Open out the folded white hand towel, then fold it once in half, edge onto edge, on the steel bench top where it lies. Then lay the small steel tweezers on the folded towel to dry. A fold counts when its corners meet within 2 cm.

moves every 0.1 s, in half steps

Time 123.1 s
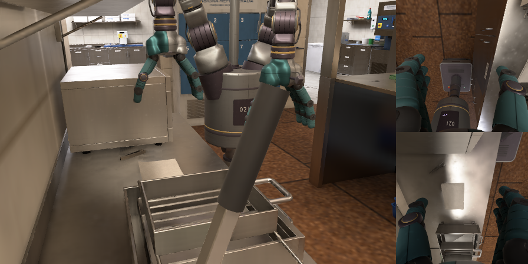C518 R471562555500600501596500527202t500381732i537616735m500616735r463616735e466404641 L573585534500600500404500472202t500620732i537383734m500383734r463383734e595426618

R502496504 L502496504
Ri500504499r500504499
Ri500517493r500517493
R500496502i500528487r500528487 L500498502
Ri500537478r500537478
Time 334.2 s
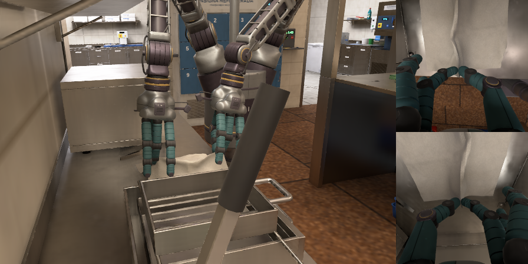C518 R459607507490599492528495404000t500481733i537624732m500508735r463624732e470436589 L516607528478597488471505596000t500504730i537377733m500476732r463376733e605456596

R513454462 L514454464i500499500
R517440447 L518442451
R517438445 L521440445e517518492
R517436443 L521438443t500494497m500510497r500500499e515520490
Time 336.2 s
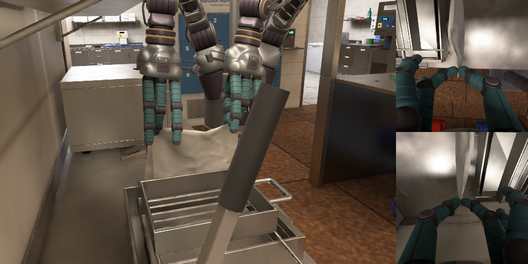C518 R467569478490599492528495404000t500481733i537624732m500508735r463624732e475435587 L525570499478597488471505596000t500504730i537376732m500476733r463376732e610456596

L504496503
hold
hold
hold
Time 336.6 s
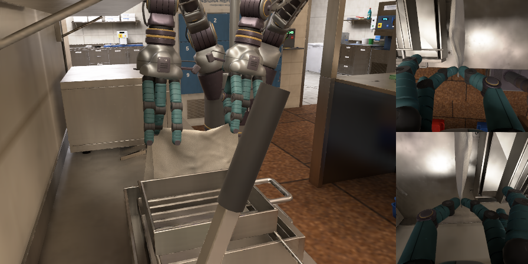C518 R467570478490599492528495404000t500481733i537624732m500508735r463624732e475435587 L525570499478597488471505596000t500504730i537376732m500476733r463376732e610456596

hold
hold
hold
hold
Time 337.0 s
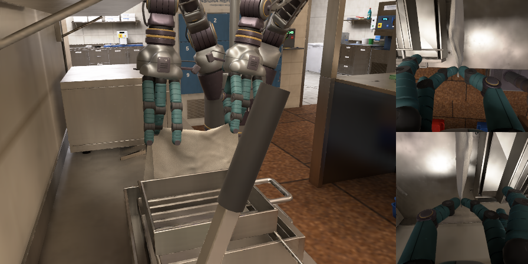C518 R467570478490599492528495404000t500481733i537624732m500508735r463624732e475435587 L525570499478597488471505596000t500504730i537376732m500476733r463376732e610456596

hold
hold
hold
hold
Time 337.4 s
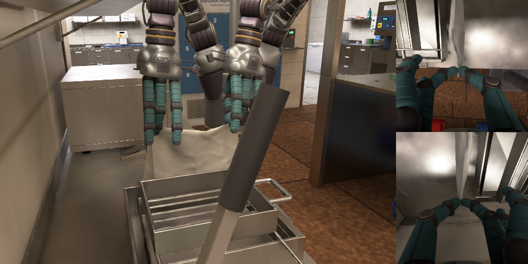C518 R467570478490599492528495404000t500481733i537624732m500508735r463624732e475435587 L525570499478597488471505596000t500504730i537376732m500476733r463376732e610456596

hold
hold
hold
hold
hold
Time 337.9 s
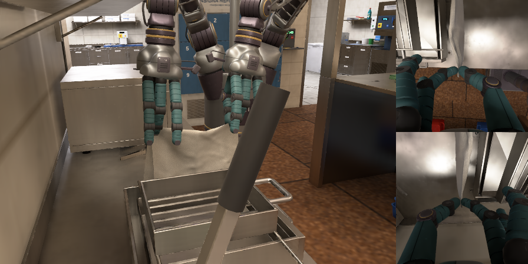C518 R467570478490599492528495404000t500481733i537624732m500508735r463624732e475435587 L525570499478597488471505596000t500504730i537376732m500476733r463376732e610456596

hold
hold
hold
hold
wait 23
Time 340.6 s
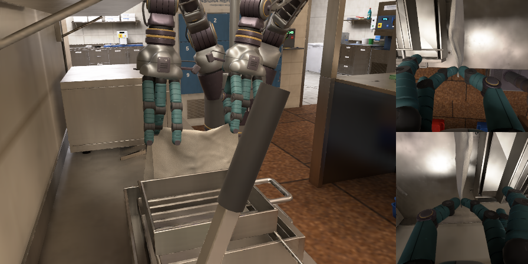C518 R467570478490599492528495404000t500480733i537624732m500508735r463624732e475435587 L525570499478597488471505596000t500504730i537376732m500476733r463376732e610456596

hold
hold
hold
R498512516 L498510516
R494528531 L494526533
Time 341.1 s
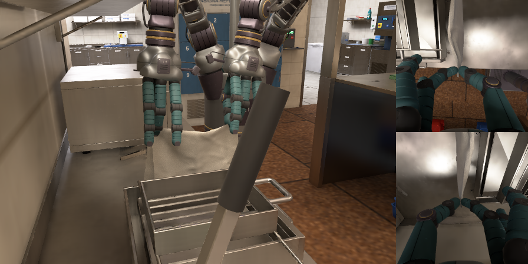C518 R466572480490599493528496404000t500480733i537624732m500508735r463624732e475435588 L525572501478597488471505596000t500504730i537376732m500476733r463376732e610456597

R488534546 L488534546t500495497m500508497
R485528552498500500500 L485530552498500500500
R484528561 L484528561t500493496m500511496
R482530565498500498500 L484530565498500500500t500491496m500514495
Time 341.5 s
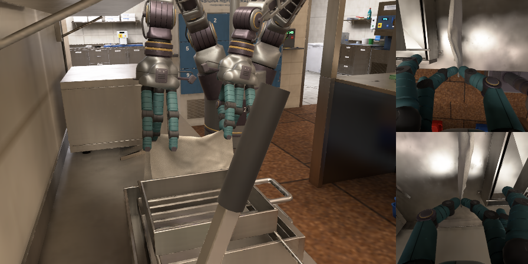C518 R463579491489599491528494404000t500480733i537624732m500508735r463624732e473431592 L521580512478597487471507595000t500504730i537376732m500476732r463376732e611452599

R482538565496500499500 L484536565496500499500t500489495m500516494e493488505
R482544563496500499500 L482544565496500499500t500488494m500519493e486490504
R484552563496500499500 L482552565496500499500t500486493m500521492
R482554561496500499500 L484554561496500499500
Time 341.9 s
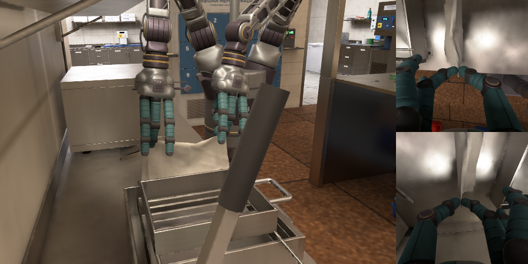C518 R459590503490599487528490405000t500480733i537624732m500508735r463624732e469428597 L517590525480596483471511595000t500503730i537376732m500476732r463376732e608447601

R484556561496500497500 L484554563496500499500
R484554561496500497500 L484554563496500499500
R483550559496500499500 L485550558496500499500
R488544552496500499500 L486546552496500499500
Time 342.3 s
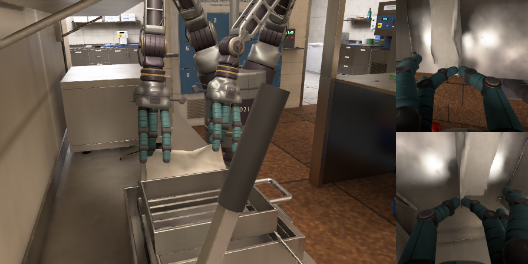C518 R455602515492598483528486405000t500480733i537624732m500508735r463624732e466428598 L513602536480596479470514594000t500503730i537376732m500476732r463376732e598443604

R488540548496500499500 L488540548496500499500e444496507
R490538546 L488538548496500499500e439496510
R488536548498498498500 L488536548496500497500e427494515
R488536546496498499500 L488536546496498497500e416494521
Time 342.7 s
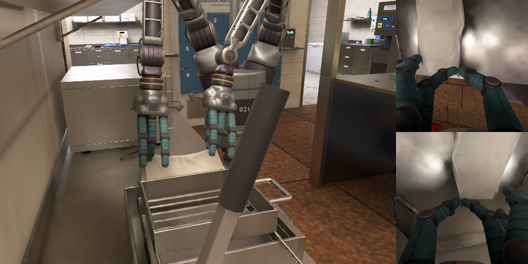C518 R452611524493598480529482406000t500480733i537624732m500508735r463624732e465429598 L511612545481595476470518594000t500503730i537376732m500476732r463376732e585441607

R485536544496500499500 L487534544494498497500e405496526
R493532539496500499500 L489532540e403498530
R497516525 L495518525e434500521
R500502512 L499504510498500498500e476504505
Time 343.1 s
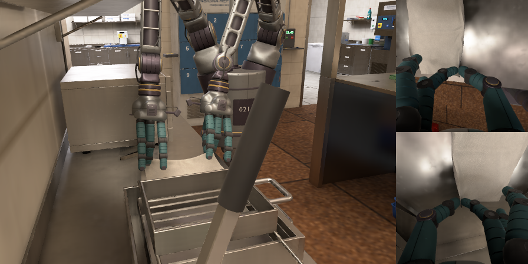C518 R450617530494597476529479407000t500480733i537624732m500508735r463624732e465431596 L508618551482595474470520593000t500503730i537376732m500476732r463376733e567439613

L504494501e501506496
R502496502 Lt500488494m500518493
Lt500493497i500502501m500511497r500502501
Lt500496498m500506498
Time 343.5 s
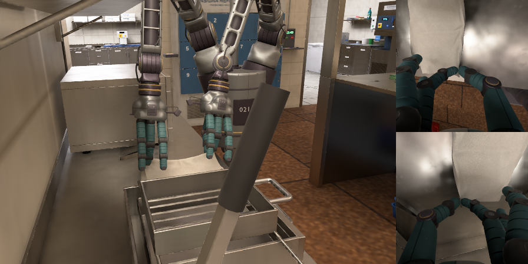C518 R450617530494597477529480406000t500480733i537624732m500508735r463624732e465431596 L509617551482595473470521593000t500504730i537377733m500476733r463377733e566439614

Li500501500r500501500
R502496504 Li500499500m500507498r500499499
hold
R501496510 L499496510i500499499
R493496527 L492496529
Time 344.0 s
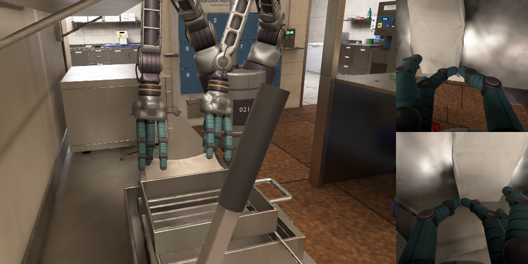C518 R450617531494597477529480406000t500480733i537624732m500508735r463624732e465431596 L509617552482595473470520593000t500504730i537377733m500476733r463377732e566439614

R486496548 L486496548
R481496559 L482496561t500494497i500499500m500509497r500499500
R481498559 L483496557t500492497m500512496
R488504548 L492502533t500491496m500514495
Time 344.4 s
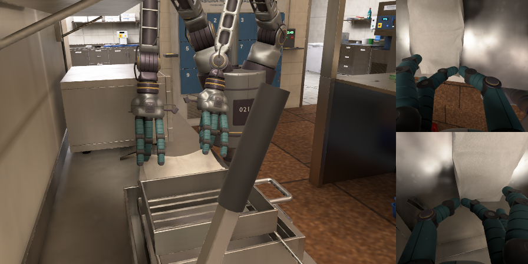C518 R447617541494597476529479407000t500480733i537624732m500508735r463624732e464428600 L505617562482595473470521593000t500504730i537376732m500476733r463376732e553435624

R492512535 L499510508t500489495m500517494
R495516525 L506514487t500488494m500518493
R498516518 L508512483t500493497i500502501m500511497r500502501
R500508514 L507504491t500496498m500507498
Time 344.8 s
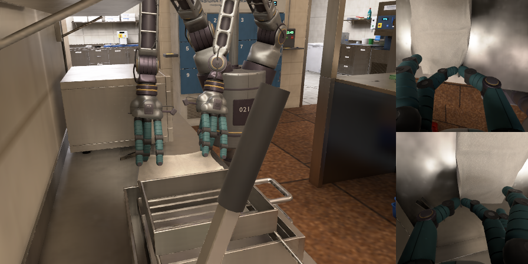C518 R445621546494597477529479406000t500480733i537624732m500508735r463624732e464430598 L505620561483595473470521593000t500503730i537376732m500476733r463376732e551437623

Li500501500
Lr500500499
Li500499499r500499500
L500498502
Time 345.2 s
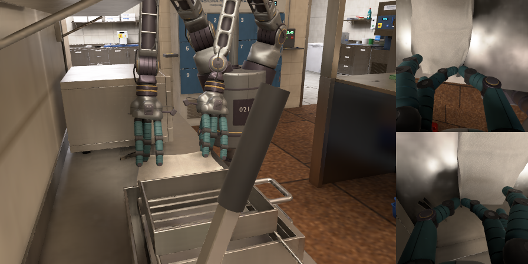C518 R445621547494597477529480406000t500480733i537624732m500508735r463624732e464430598 L505620561483595473470521593000t500504730i537377733m500476733r463377732e552437622

Lr500499500
L500500502i500499500
R502496502 L500500502
L500498502
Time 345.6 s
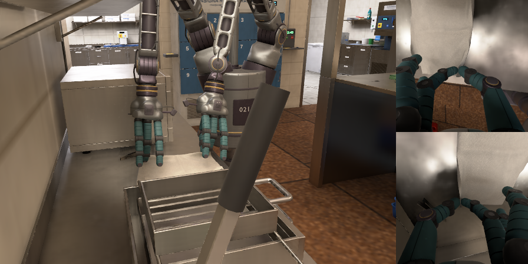C518 R445621547494597477529480406000t500480733i537624732m500508735r463624732e464430598 L505621561483595473470521593000t500504730i537376732m500476733r463376733e551438622

hold
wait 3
Lt500496498i500499500r500499499
Lt500503500i500488494m500505499r500488494
Lt500514501i500474486m500503501r500478488
